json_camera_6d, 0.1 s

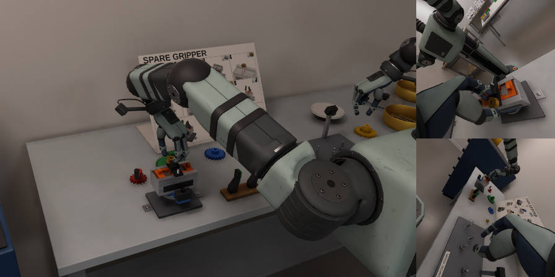R 434 -75 1173, -5 86 51, -100 -3 -6, 10, tips 12 23 104, 12 56 105, 5 37 62, -8 34 55. L -92 43 1047, -5 86 51, -79 -35 50, 27, tips 12 -18 104, 20 -58 105, 5 -58 105, -8 -34 50. Base. Camera 1520, 6 -86 -51
{"right": {"position": [0.434, -0.075, 1.173], "rotation": [0.035, 0.508, -0.861, -0.998, -0.028, -0.057], "gripper": 0.010, "thumb": [0.012, 0.023, 0.104], "index": [0.012, 0.056, 0.105], "middle": [0.005, 0.037, 0.062], "ring": [-0.008, 0.034, 0.055]}, "left": {"position": [-0.092, 0.043, 1.047], "rotation": [-0.607, 0.380, -0.698, -0.793, -0.347, 0.500], "gripper": 0.027, "thumb": [0.012, -0.018, 0.104], "index": [0.020, -0.058, 0.105], "middle": [0.005, -0.058, 0.105], "ring": [-0.008, -0.034, 0.050]}, "base": [0.000, 0.000, 0.000]}

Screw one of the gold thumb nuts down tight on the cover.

{"right": {"position": [0.434, -0.075, 1.173], "rotation": [0.035, 0.508, -0.861, -0.998, -0.027, -0.057], "gripper": 0.010, "thumb": [0.012, 0.023, 0.104], "index": [0.012, 0.055, 0.105], "middle": [0.005, 0.037, 0.062], "ring": [-0.008, 0.034, 0.056]}, "left": {"position": [-0.092, 0.043, 1.047], "rotation": [-0.187, 0.493, -0.849, -0.981, -0.139, 0.135], "gripper": 0.029, "thumb": [0.012, -0.019, 0.104], "index": [0.020, -0.060, 0.105], "middle": [0.005, -0.061, 0.105], "ring": [-0.008, -0.033, 0.054]}, "base": [0.000, 0.000, 0.000]}
